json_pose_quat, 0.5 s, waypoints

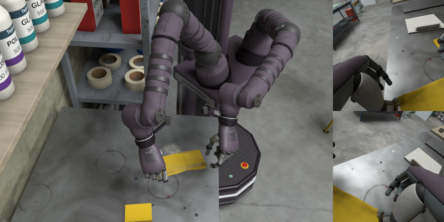R 329 -659 964, -8 25 -96, 91 -37 -17, 20, tips 15 17 139, 15 67 141, 6 35 80, -9 32 70, -22 32 63. L 395 -489 965, -25 -26 -93, -92 37 14, 17, tips 15 -18 139, 15 -66 141, 7 -35 80, -9 -32 70, -22 -32 63. Camera 886 -1092 1968, -55 45 -71, 63 77 0
{"right": {"position": [0.329, -0.659, 0.964], "rotation": [0.130, -0.828, -0.544, -0.037], "gripper": 0.020, "thumb": [0.015, 0.017, 0.139], "index": [0.015, 0.067, 0.141], "middle": [0.006, 0.035, 0.080], "ring": [-0.009, 0.032, 0.070], "little": [-0.022, 0.032, 0.063]}, "left": {"position": [0.395, -0.489, 0.965], "rotation": [0.182, 0.558, -0.809, 0.038], "gripper": 0.017, "thumb": [0.015, -0.018, 0.139], "index": [0.015, -0.066, 0.141], "middle": [0.007, -0.035, 0.080], "ring": [-0.009, -0.032, 0.070], "little": [-0.022, -0.032, 0.063]}}

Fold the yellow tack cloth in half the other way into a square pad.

{"right": {"position": [0.322, -0.626, 0.963], "rotation": [0.086, -0.634, -0.769, -0.023], "thumb": [0.015, 0.016, 0.139], "little": [-0.022, 0.032, 0.062]}, "left": {"position": [0.397, -0.422, 1.009], "rotation": [0.199, 0.523, -0.826, 0.072], "index": [0.015, -0.066, 0.140], "middle": [0.007, -0.034, 0.079], "ring": [-0.009, -0.033, 0.070], "little": [-0.023, -0.032, 0.062]}}
